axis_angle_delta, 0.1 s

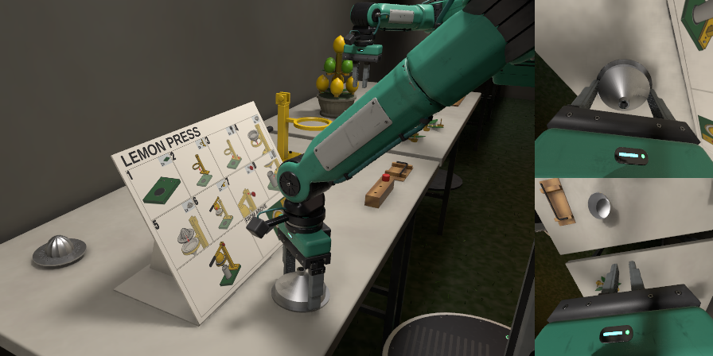R 492 -231 221, 0 0 -100, 100 -7 0, 20. L 378 590 17, 0 0 -100, 73 -69 0, 88. Base. Camera 158 1221 500, 38 -84 -39, -91 -41 0

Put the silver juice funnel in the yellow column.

right position: -0.1 0.5 0.0; rotation: 0.79 0.17 -0.59 1.3
left position: 0.0 0.0 0.5; rotation: 0.55 -0.79 -0.27 0.1; gripper: 7.5
base: 0.0 0.0 0.0
